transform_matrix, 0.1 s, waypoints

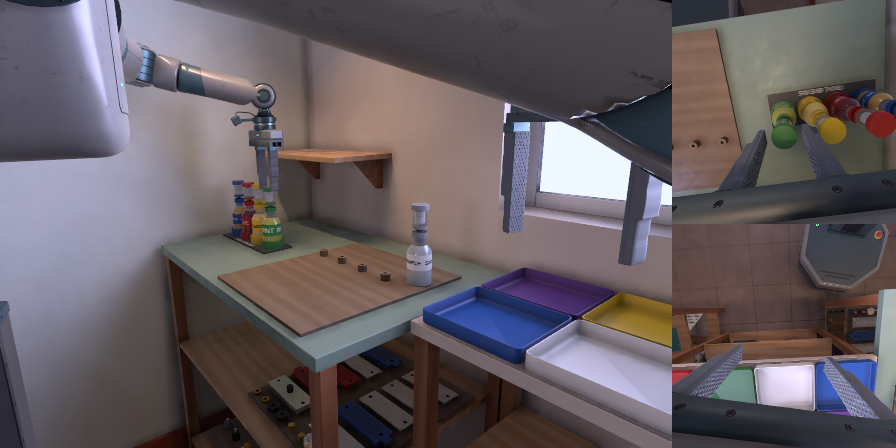R 541 -324 252, 0 0 -100, 0 100 0, 128. L 491 621 197, 0 0 -100, -21 98 0, 55. Base. Camera 133 -619 374, 41 88 -23, 90 -43 -3
right matrix: -1.000 0.000 -0.002 0.541 0.000 1.000 0.000 -0.324 0.002 0.000 -1.000 0.252; gripper: 0.128
left matrix: -0.977 -0.213 0.000 0.491 -0.213 0.977 -0.001 0.621 0.000 -0.001 -1.000 0.197; gripper: 0.055
base: 0.000 0.000 0.000

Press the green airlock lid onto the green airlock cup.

right matrix: -1.000 0.000 -0.001 0.541 0.000 1.000 0.001 -0.325 0.001 0.001 -1.000 0.252
left matrix: -0.977 -0.214 -0.001 0.491 -0.214 0.977 -0.005 0.618 0.002 -0.005 -1.000 0.210
base: 0.000 0.000 -0.001
